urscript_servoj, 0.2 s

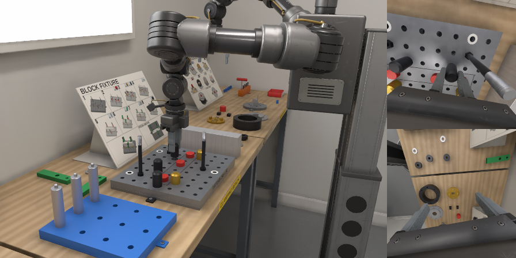R joints 135 42 -126 114 -75 28 -116, 470 -331 312, 0 0 -100, 100 3 0, 110. L joints 96 19 -115 105 -66 -1 -17, 485 149 75, 0 0 -100, -21 -98 0, 28. Torso joints 806. Base. Camera 131 1215 514, 25 -92 -32, -96 -27 3
servoj([2.3588, 0.7382, -2.1904, 1.9936, -1.3016, 0.4873, -2.0257]) # right
rq_move(0) # right
servoj([1.6733, 0.3359, -2.0086, 1.8372, -1.1554, -0.0110, -0.3036]) # left
rq_move(191) # left
set_torso([0.806])
set_base([0.000, 0.000, 0.0000])

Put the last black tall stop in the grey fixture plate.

servoj([2.3589, 0.7383, -2.1902, 1.9946, -1.3015, 0.4871, -2.0247]) # right
servoj([1.6548, 0.3364, -2.0157, 1.8288, -1.1457, -0.0294, -0.3129]) # left
rq_move(218) # left
